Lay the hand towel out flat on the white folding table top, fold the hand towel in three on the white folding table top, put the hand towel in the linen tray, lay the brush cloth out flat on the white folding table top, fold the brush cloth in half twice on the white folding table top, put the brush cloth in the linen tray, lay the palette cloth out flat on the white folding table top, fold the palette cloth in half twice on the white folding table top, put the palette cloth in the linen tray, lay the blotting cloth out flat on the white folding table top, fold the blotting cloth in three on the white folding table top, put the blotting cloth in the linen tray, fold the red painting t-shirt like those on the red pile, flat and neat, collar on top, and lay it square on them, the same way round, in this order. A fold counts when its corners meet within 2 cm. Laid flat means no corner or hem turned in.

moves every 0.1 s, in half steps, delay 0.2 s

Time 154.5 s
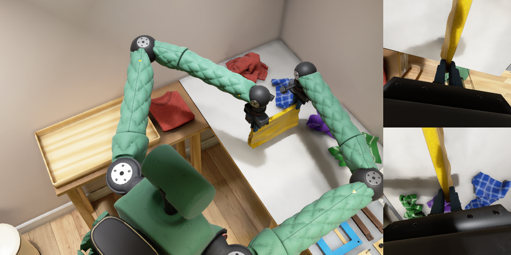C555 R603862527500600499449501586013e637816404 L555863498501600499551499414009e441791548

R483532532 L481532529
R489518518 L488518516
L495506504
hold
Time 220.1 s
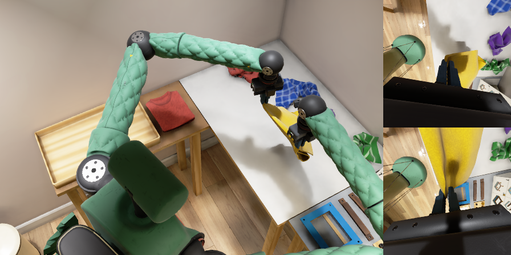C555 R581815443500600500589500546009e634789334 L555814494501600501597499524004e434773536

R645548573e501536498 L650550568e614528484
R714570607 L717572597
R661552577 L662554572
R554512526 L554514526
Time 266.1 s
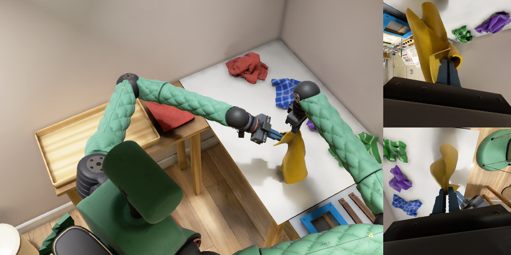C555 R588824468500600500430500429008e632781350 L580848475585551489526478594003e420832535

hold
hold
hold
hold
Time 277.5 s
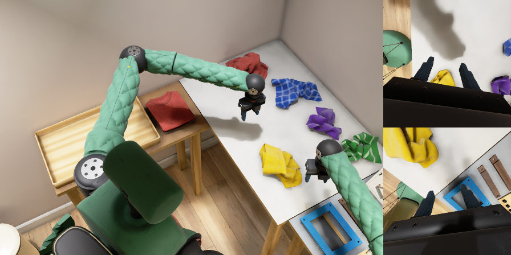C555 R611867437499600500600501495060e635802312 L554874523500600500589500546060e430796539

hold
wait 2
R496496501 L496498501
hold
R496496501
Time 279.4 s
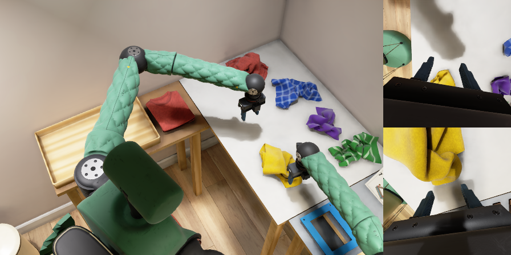C555 R600894451499600500595501530063e634814331 L554874523501600500589499546060e430796539

R495526504502500499497e496514520
R496516501
R498512499
R497510497
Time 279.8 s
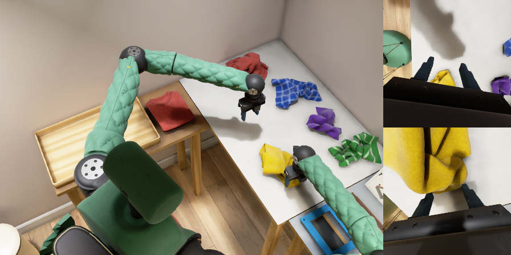C555 R599902453499600500595501530066e633818334 L554874523501600500589500546060e429796539

R498510499
hold
R499500498
hold
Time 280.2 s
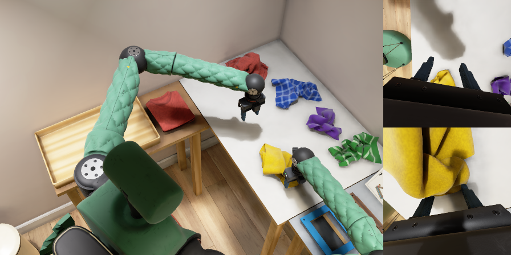C555 R598905453499600500595501530064e633819334 L554874523501600500589500546060e429796539

hold
hold
hold
hold
R499500498
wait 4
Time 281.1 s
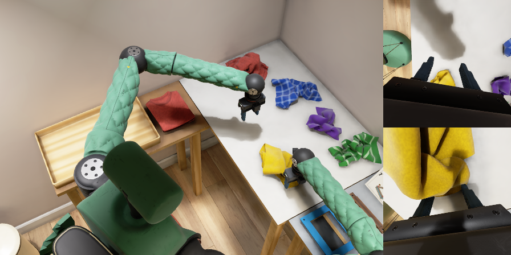C555 R598905452499600500595501530064e633820334 L554874523501600500589500546060e430796539

R498502499
hold
R499502498
R499502498499500498492
R500502500
R500504500
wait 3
R499502498499500498493
R502504499
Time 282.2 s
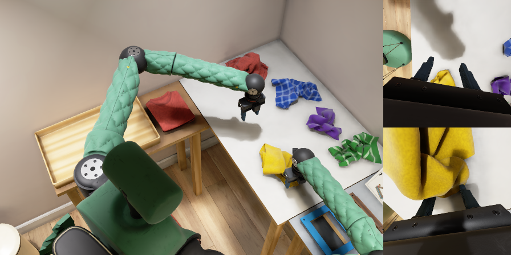C555 R599906453499600500595501530057e633820334 L554874523501600500589499546060e430796539

hold
hold
R499502498500500500492
R500502500
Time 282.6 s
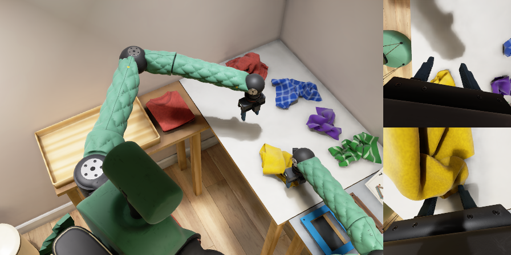C555 R599906453499600500595501530050e633820334 L554874523501600500589500546060e430796539

R502504499
hold
R500502500499500498492
hold
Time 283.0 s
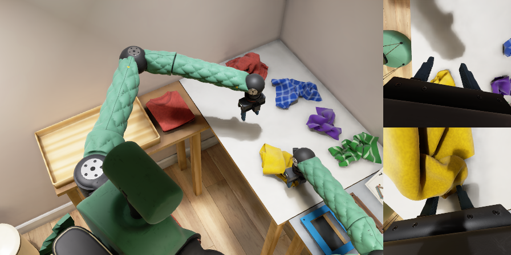C555 R599906453499600500595501530042e633820334 L554874523501600500589500546060e430796539

R500504500
hold
R502502499501500498493
hold
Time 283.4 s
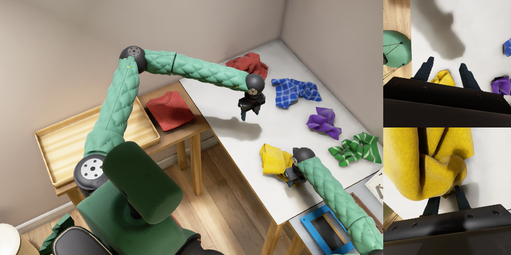C555 R599906453499600500595501530035e633820334 L554874523501600500589500546060e430796539

hold
R499504498
R500504500500502500492
hold
R502504499499500498500
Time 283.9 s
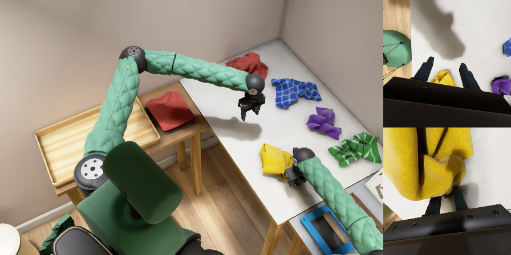C555 R599906453499600500595501530028e633820334 L554874523501600500589500546060e430796539

hold
R500502500499500498492
hold
R500504500
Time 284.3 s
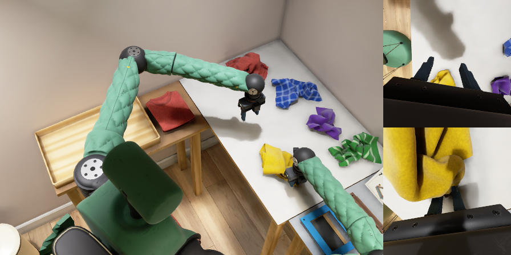C555 R600906453499600500595501530017e633820334 L554874523501600500589500546060e430796539

hold
R500502500500500500492
hold
R500504500
hold
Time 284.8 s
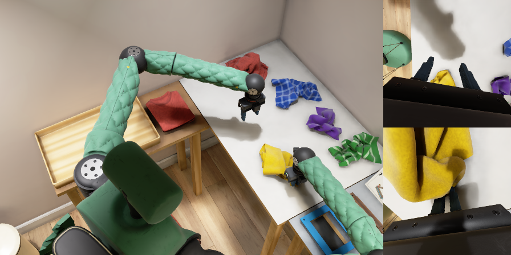C555 R600905453499600500595501530012e633820335 L554874523501600500589499546060e430796539

R500504500500500500494
hold
R500502500
hold
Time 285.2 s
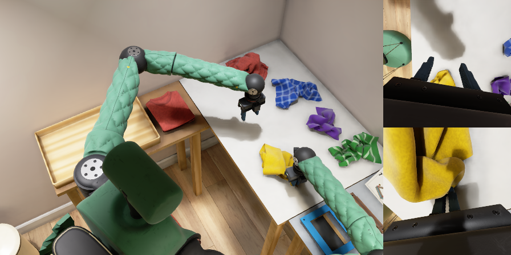C555 R600905453499600500595501530009e633820335 L554874523501600500589499546060e430796539

R499504498
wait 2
R499484498
R499464498
R498452501
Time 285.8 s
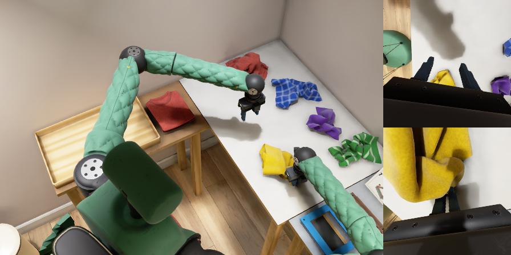C555 R600905454499600500595501530009e633820334 L554874523501600500589500546060e430796539

R496450501
R498444501
R499438502502500499500e502476508
R497428505506500500500
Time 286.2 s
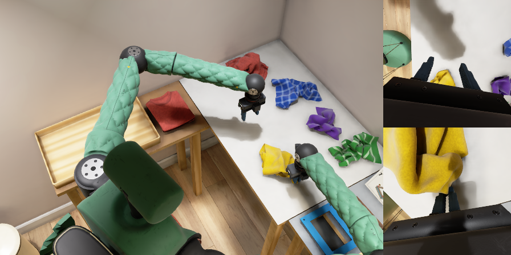C555 R600897454499600500595501530008e633817334 L554874523501600500589500546060e430796539

R494418508509500502500
R495414510509500503500
R495408512509500503500e502472501
R496408514511500503500
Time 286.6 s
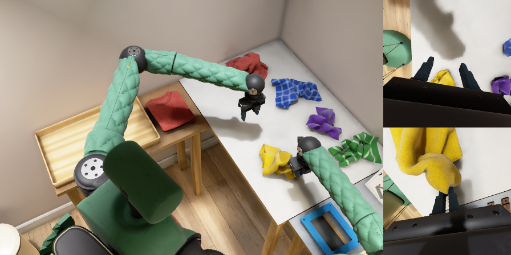C555 R600883455499600504595500530008e634811331 L554874523501600500589500546060e430796539

R492410515511500503500
R491410513511500503500e501474504
R491406513512500505500
R493404512511500503500
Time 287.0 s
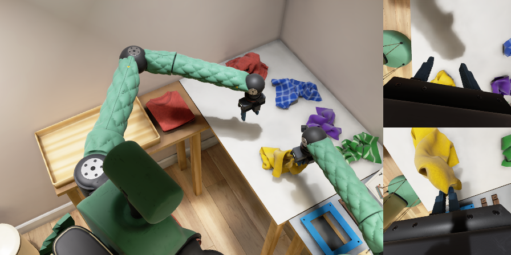C555 R599865458497599511595500530008e635805329 L554874523501600500589500546060e430796539

R493406512509500503500
R493408511509500503500e500474508
R491408513511500503500
R490404516514500504500
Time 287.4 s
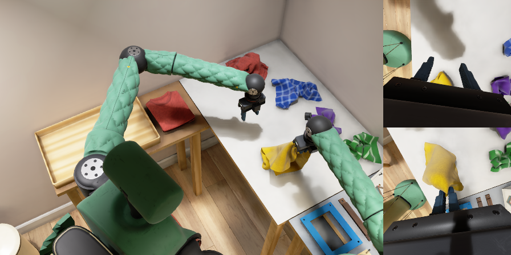C555 R598845460494598519595500530008e635798328 L554874523501600500589500546060e430796539

R488406516514500504500e499478511
R490406516516500506500
R490410516516500506500
R491408517516500506500e498480513
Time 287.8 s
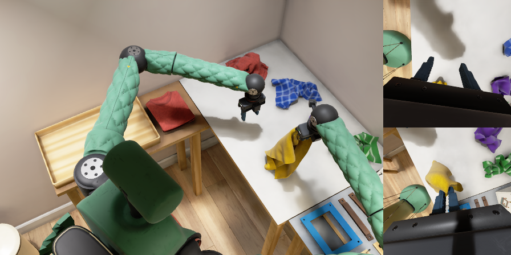C555 R597826463492596528595500530008e635792327 L554874523501600500589500546060e430796539

R489408518516500504500
R486404517516500504500
R484404517516500506500
R486408517516500506500e498482520
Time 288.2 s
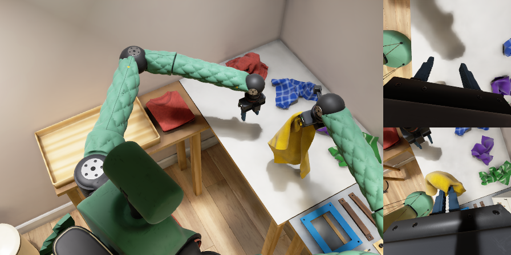C555 R595807467488592539596500530008e635786327 L554874523500600500589500546060e430796539

R490410516516500506500
R490412516516500506500
R490420516514500504500e498486520
R493446511509500503500
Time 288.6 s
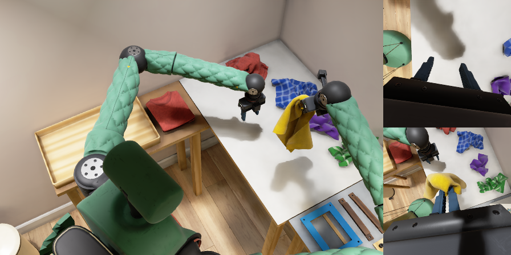C555 R593788471485586549596500530008e634781329 L554874523501600500589499546060e430796539

R497478503504500501500
R498496499
hold
hold
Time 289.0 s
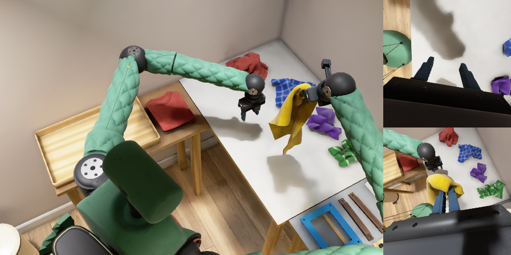C555 R592777473483582554596500530008e634778330 L554874523501600500589500546060e430796539

hold
R496496499
hold
R496496499
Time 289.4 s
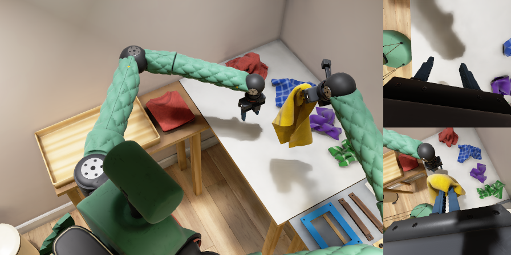C555 R592777473483582554595500530008e634778330 L554874523501600500589500546060e430796539

hold
hold
hold
hold
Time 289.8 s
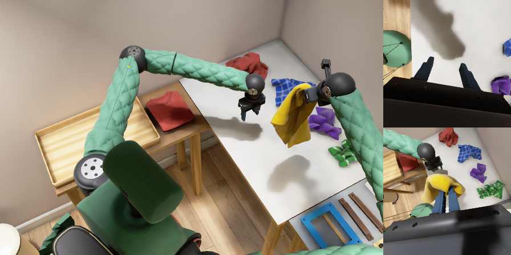C555 R592777473483582554596500530008e634778330 L554874523501600500589500546060e430796539

hold
hold
hold
hold
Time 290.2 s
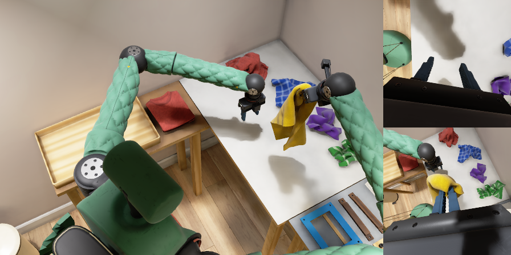C555 R592777473483582554595500530008e634778330 L554874523501600500589500546060e430796539

hold
hold
hold
hold
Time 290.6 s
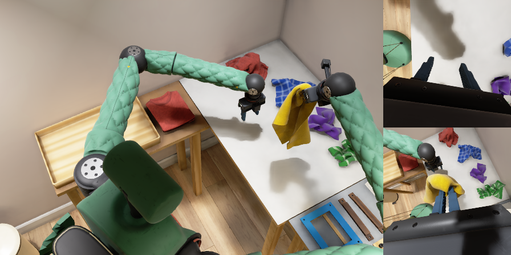C555 R592777473483582554595500530008e634778330 L554874523501600500589500546060e430796539

hold
hold
hold
hold
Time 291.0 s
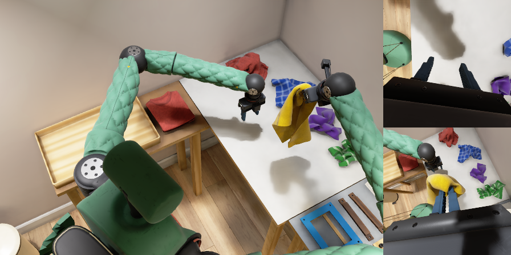C555 R592777473483582554595500530008e634778330 L554874523501600500589500546060e430796539

hold
hold
hold
hold
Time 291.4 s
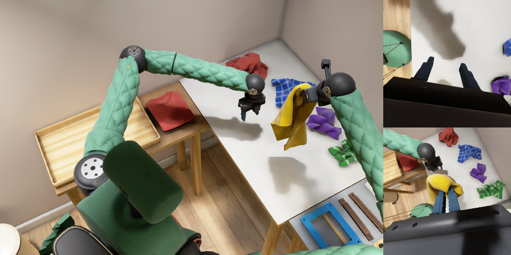C555 R592777473483582554595500530008e634778330 L554874523501600500589500546060e430796539

hold
hold
hold
hold
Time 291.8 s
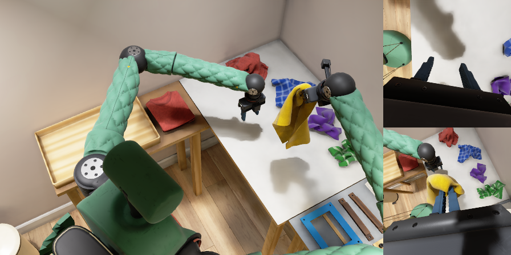C555 R592777473483582554596500530008e634778330 L554874523501600500589500546060e430796539

hold
hold
hold
hold
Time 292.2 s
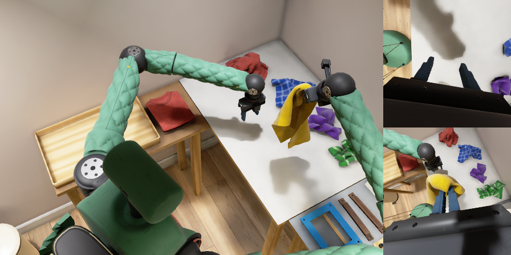C555 R592777473483582554595500530008e634778330 L554874523501600500589500546060e430796539

hold
hold
hold
hold
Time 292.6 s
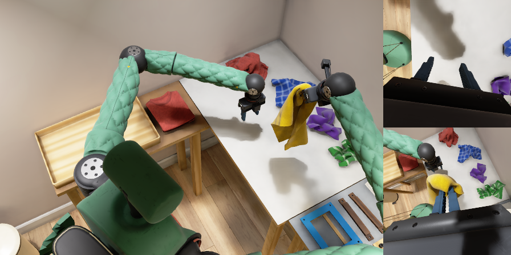C555 R592777473483582554595500530008e634778330 L554874523501600500589500546060e430796539

hold
hold
hold
hold
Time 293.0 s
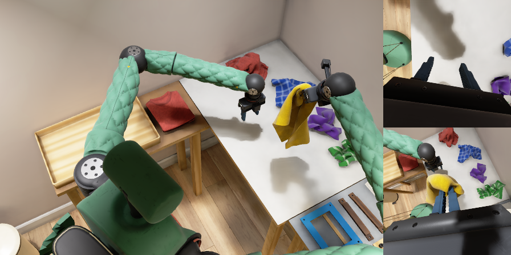C555 R592777473483582554595500530008e634778330 L554874523501600500589500546060e430796539

hold
hold
hold
hold
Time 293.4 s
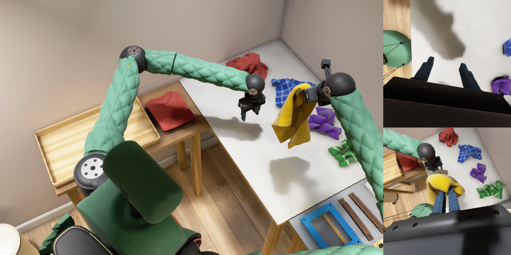C555 R592777473483582554595500530008e634778330 L554874523501600500589500546060e430796539

hold
hold
hold
hold
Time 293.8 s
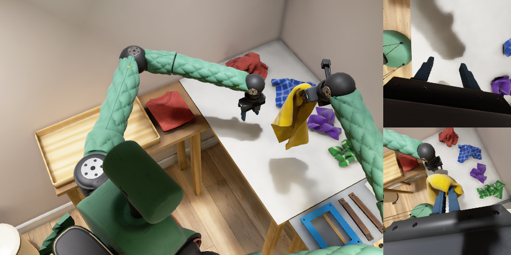C555 R592777473483582554595500530008e634778330 L554874523501600500589500546060e430796539

hold
hold
hold
hold
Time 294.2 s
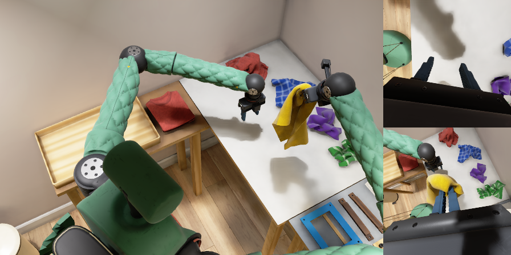C555 R592777473483582554595500530008e634778330 L554874523501600500589500546060e430796539

hold
hold
L498484501489498493500
L498472501479496485503
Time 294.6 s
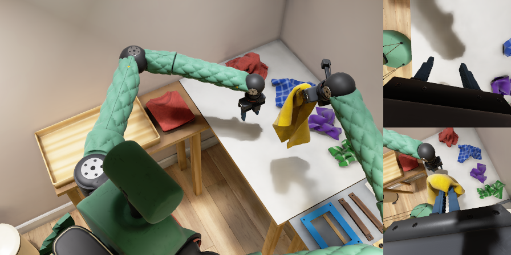C555 R592777473483582554595500530008e634778330 L554874523501600500589500546060e430796539

L496468499473496481500
L496468495471496480500
L499468496471496481495
L499468496471496481494
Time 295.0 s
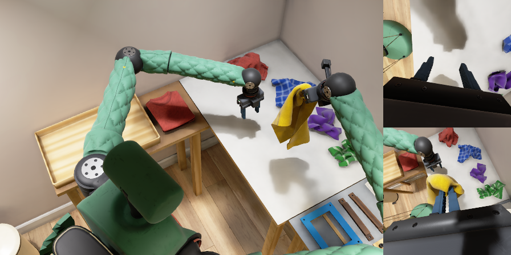C555 R592777473483582554595500530008e634778330 L554870523509599488588498548063e423798539

L499468496471496481500
L497468497471496480500
L499470496471496481500e483530499
L499468496471496481500
